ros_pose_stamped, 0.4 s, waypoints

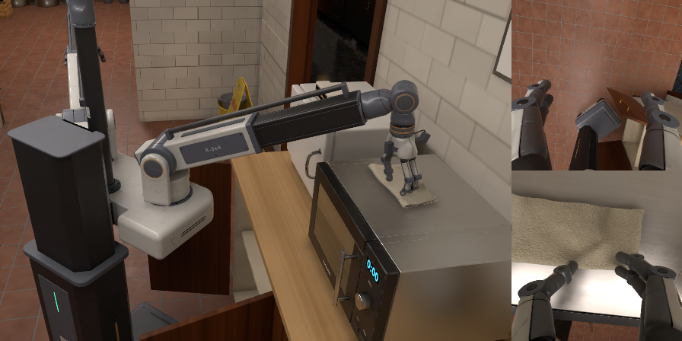R 277 -782 1227, 9 -9 -99, -54 -84 3, 54, tips 0 -36 146, 12 35 146, -12 35 147. L 439 634 1224, 13 15 -98, 76 -65 0, 126, tips 0 74 145, 12 -73 147, -12 -73 146. Camera -868 -1054 1896, 73 46 -50, 55 -83 4
right_pose: {position: {x: 0.2772, y: -0.7824, z: 1.2273}, orientation: {x: 0.958, y: -0.280, z: 0.056, w: 0.033}}
right_gripper: {position: 0.0539}
right_thumb: {thumb_x: 0.0000, thumb_y: -0.0363, thumb_z: 0.1455}
right_index: {index_x: 0.0115, index_y: 0.0346, index_z: 0.1461}
right_middle: {middle_x: -0.0115, middle_y: 0.0348, middle_z: 0.1467}
left_pose: {position: {x: 0.4388, y: 0.6339, z: 1.2245}, orientation: {x: -0.902, y: -0.419, z: -0.092, w: 0.042}}
left_gripper: {position: 0.1261}
left_thumb: {thumb_x: 0.0000, thumb_y: 0.0745, thumb_z: 0.1453}
left_index: {index_x: 0.0115, index_y: -0.0733, index_z: 0.1466}
left_middle: {middle_x: -0.0115, middle_y: -0.0732, middle_z: 0.1463}

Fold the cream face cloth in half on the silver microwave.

right_pose: {position: {x: 0.2867, y: -0.7704, z: 1.2146}, orientation: {x: 0.958, y: -0.280, z: 0.056, w: 0.032}}
right_gripper: {position: 0.0540}
right_thumb: {thumb_x: 0.0000, thumb_y: -0.0358, thumb_z: 0.1450}
right_index: {index_x: 0.0115, index_y: 0.0349, index_z: 0.1462}
right_middle: {middle_x: -0.0115, middle_y: 0.0349, middle_z: 0.1461}
left_pose: {position: {x: 0.4389, y: 0.6339, z: 1.2244}, orientation: {x: -0.902, y: -0.419, z: -0.092, w: 0.042}}
